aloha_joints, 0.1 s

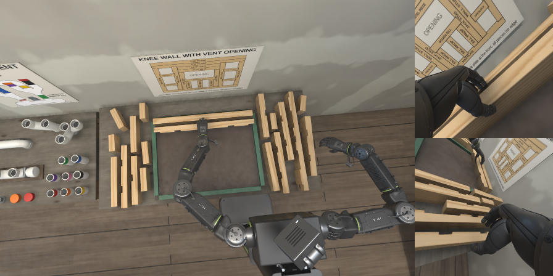R joints 51 92 -59 110 111 -52 -41, 431 -373 217, 0 0 -100, 65 76 0, 48, tips 13 9 104, 18 70 105, 4 70 105, -10 70 102, -23 72 92. L joints 72 51 -101 81 13 -27 82, 662 290 96, 35 -1 -94, -93 7 -35, 46, tips 12 -9 104, 17 -68 106, 3 -68 106, -11 -67 103, -23 -67 92. Torso joints 742. Base. Camera 301 303 1460, 20 -2 -98, -10 -100 0
[1.264, 0.882, -1.762, 1.409, 0.234, -0.467, 1.437, 0.57, 0.012, -0.009, 0.104, 0.017, -0.068, 0.106, 0.003, -0.068, 0.106, -0.011, -0.067, 0.103, -0.023, -0.067, 0.092, 0.897, 1.597, -1.024, 1.912, 1.946, -0.914, -0.711, 0.60, 0.013, 0.009, 0.104, 0.018, 0.070, 0.105, 0.004, 0.070, 0.105, -0.010, 0.070, 0.102, -0.023, 0.072, 0.092, 0.742, 0.000, 0.000, 0.000]

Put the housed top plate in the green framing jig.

[1.267, 0.846, -1.757, 1.342, 0.242, -0.436, 1.428, 0.62, 0.013, -0.008, 0.104, 0.017, -0.070, 0.106, 0.003, -0.070, 0.105, -0.011, -0.071, 0.103, -0.023, -0.071, 0.092, 0.913, 1.420, -1.007, 1.790, 1.933, -1.038, -0.862, 0.60, 0.013, 0.008, 0.105, 0.018, 0.070, 0.105, 0.004, 0.069, 0.105, -0.010, 0.070, 0.102, -0.023, 0.072, 0.092, 0.742, 0.000, 0.000, 0.000]
